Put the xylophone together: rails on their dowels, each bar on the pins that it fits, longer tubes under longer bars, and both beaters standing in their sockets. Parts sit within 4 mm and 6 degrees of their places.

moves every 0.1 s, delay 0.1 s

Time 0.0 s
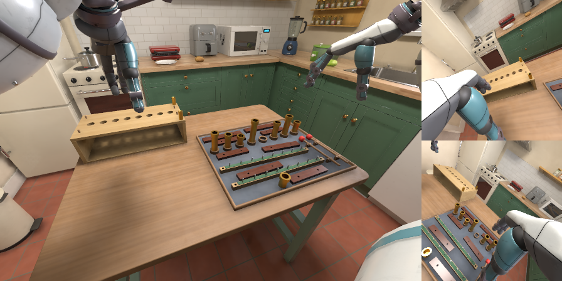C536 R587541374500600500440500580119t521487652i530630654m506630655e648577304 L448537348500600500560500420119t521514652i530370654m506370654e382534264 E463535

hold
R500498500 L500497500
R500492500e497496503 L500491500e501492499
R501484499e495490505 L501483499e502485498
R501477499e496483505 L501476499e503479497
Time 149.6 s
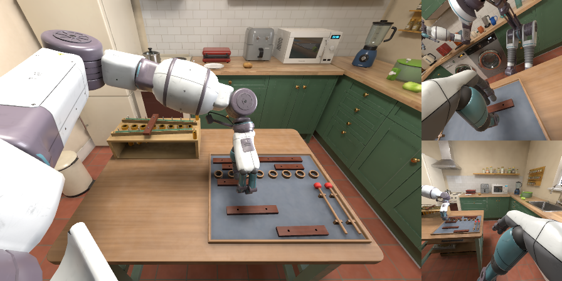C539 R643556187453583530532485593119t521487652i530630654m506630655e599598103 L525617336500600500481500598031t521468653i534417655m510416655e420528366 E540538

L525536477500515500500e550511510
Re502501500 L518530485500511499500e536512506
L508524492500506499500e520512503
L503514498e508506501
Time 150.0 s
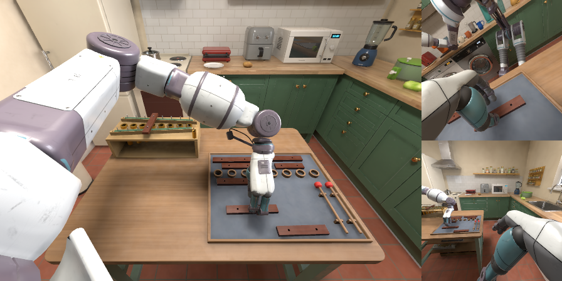C539 R643555187453583530533485593119t521487652i530630654m506630655e599597103 L532627329499600500497500600031t521468653i534417655m510416655e434529368 E540538

L500509499
hold
L500501500
L500500501
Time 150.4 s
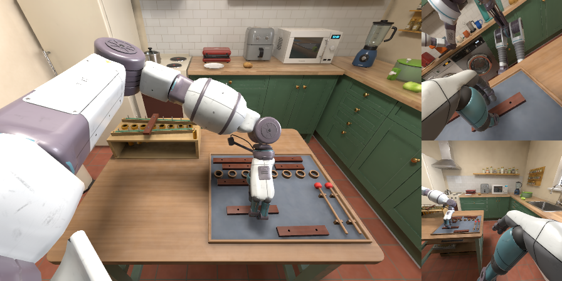C539 R643556187453583530533485593119t521487652i530630654m506630655e599597103 L533631329500600500497500600031t521468653i534417655m510416655e436532368 E540538

hold
hold
hold
hold
L501506500
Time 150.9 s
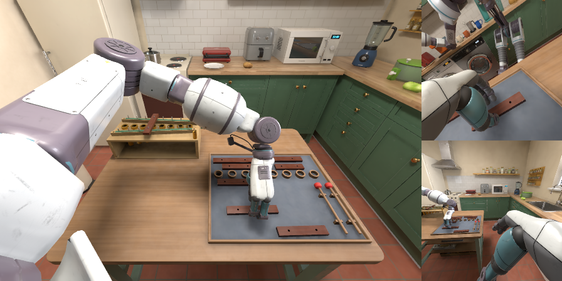C539 R643555187453583530533485593119t521487652i530630654m506630655e599597103 L533631329500600500497500600031t521468653i534417655m510416655e436532368 E540538

L501513501
L501515500
L501512500
L500507500
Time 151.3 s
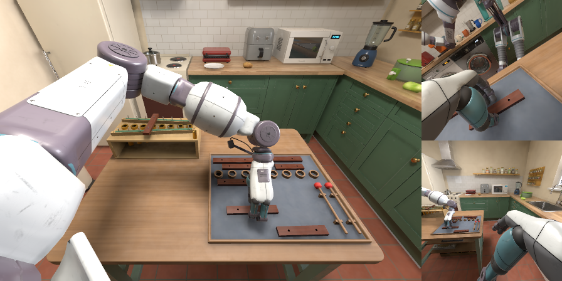C539 R643555187453583530533485593119t521487652i530630654m506630655e599597103 L533635329500600500497500600031t521468653i534417655m510416655e437535369 E540538

hold
hold
Lt501496500i500504500m500504500
Lt501492500i500507500m500508500
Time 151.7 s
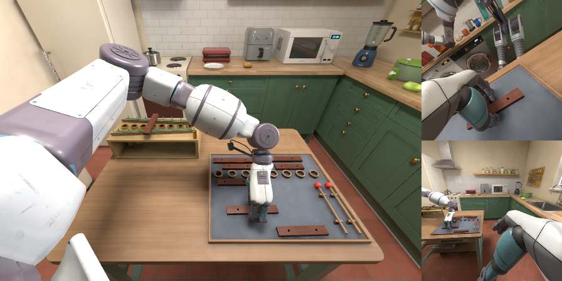C539 R643555187453583530533485593119t521487652i530630654m506630655e599597103 L533637329500600500497500600031t521468653i534417655m510416655e438536369 E540538

Lt500489500i500510500
Lt500499500i500501500m499501500
L500501500t501494498i499501499m499502498
Lt501490497i499503498m499504498
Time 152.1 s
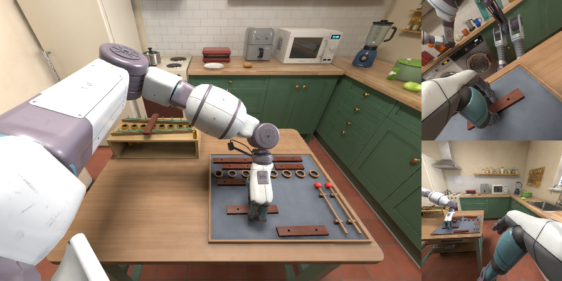C539 R643556187453583530533485593119t521487652i530630654m506630655e599597103 L533637329500600501497499600025t521466654i534421655m509420655e438536369 E540538

Lt501487496i499505498m500506497
Li499506498
L500499500t501488497i499507498m500506498
L500491500t501490498i500505499m500505499e500494499
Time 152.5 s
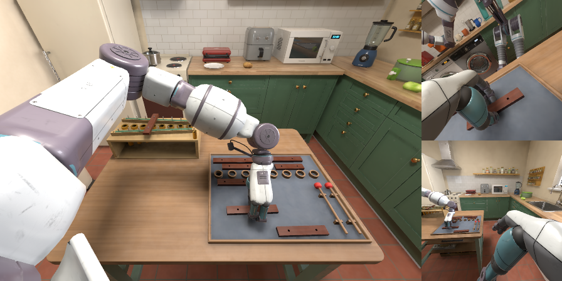C539 R643555187453583530533485593119t521487652i530630654m506630655e599597103 L533637329500600500497500600023t521465653i533421654m509421654e438536369 E540538

L499480501500499500500e495488499
L497464503500496500500e484482497
L491455505499492501500e473482496
Re501498500 L487445513500488499500e461477492
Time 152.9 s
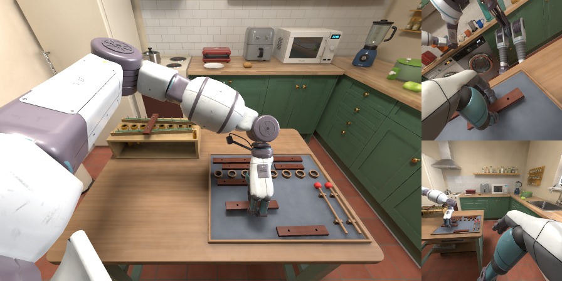C539 R643556187453583530533484593119t521487652i530630654m506630655e599598103 L532624331500600501492499600023t521465653i534421655m510421655e431530368 E540538

L476456517499485500500e452487490
L469458524500484500500e443490486
L463466528500484501500e440495483
L458476531499484501500e439502480
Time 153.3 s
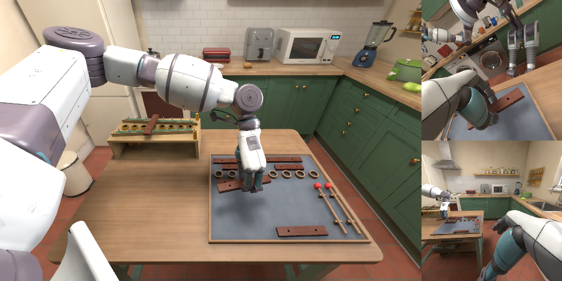C539 R643556187453583530533485593119t521487652i530630654m506630655e599597103 L522608338501600501473499596023t521465653i534421655m510421655e416525364 E540538

L457479535499484500500e443505478
L454486535500484501500
L454491535500483501500
L454494535500483501500
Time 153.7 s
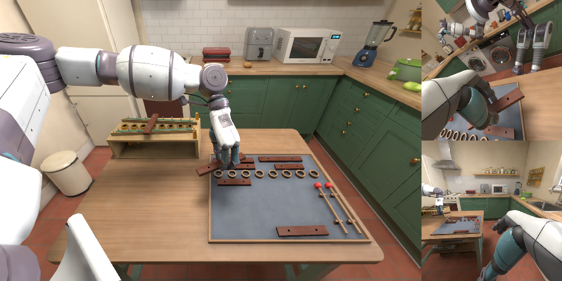C539 R643555187453583530533484593119t521487652i530630654m506630655e599598103 L502600353500600500449500586023t521465653i534421655m510421655e386529352 E540538

L454493537500484501500
L454492536500484501500
L454492536500484501500
L454492535501484501500
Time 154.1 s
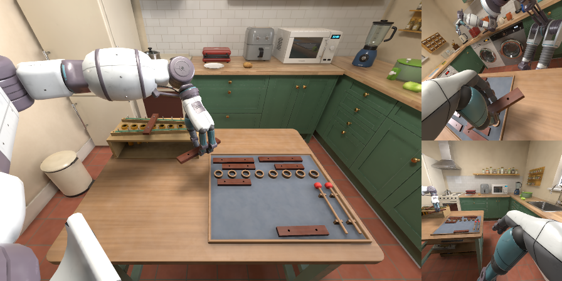C539 R643555187453583530533484593119t521487652i530630654m506630655e599597103 L483597368500600499430501572023t521465653i534421655m510421655e369537341 E540538

L454491535501484501500
L453492535500484501500
L453493535500484500500
L453494535501484501500
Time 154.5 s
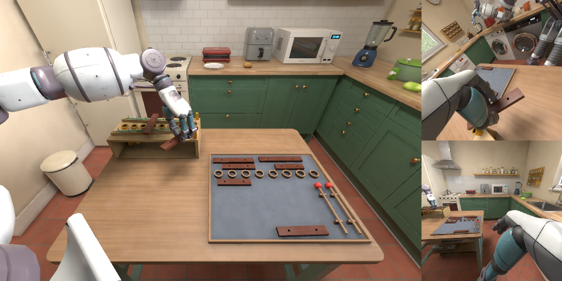C539 R643555187453583530533485593119t521487652i530630654m506630655e599597103 L463593382501600499416501554023t521465653i534421655m510421655e358543331 E540538

L453494536501484501500
L453493536500483501500e488511484
L454492536500483501500e490511487
L455493536501484501500e492509489
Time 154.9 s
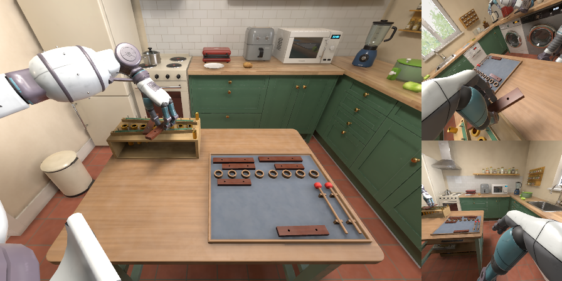C539 R643555187453583530533485593119t521487652i530630654m506630655e599597103 L446591395501600499406501535023t521465653i534421655m510421655e353546325 E540538

L455496536501484501500e494505492
L456499537501484501500e496504494
L457501536501484501500
L462509532501486501500
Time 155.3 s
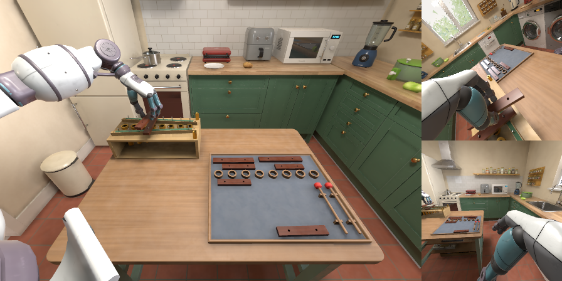C539 R643556187453583530533485593119t521487652i530630654m506630655e599598103 L426590412501600499400501510023t521465653i534421655m510421655e350550321 E540538

L469517524501489501500
L482518514501494501500
L493514506
L500508502
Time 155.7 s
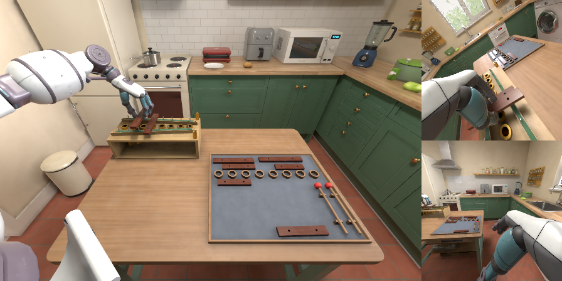C539 R643555187453583530533485593119t521487652i530630654m506630655e599598103 L417596418500600500400500500023t521465653i534421655m510421655e350550320 E540538

L501504500
L501502500
L501502500
hold
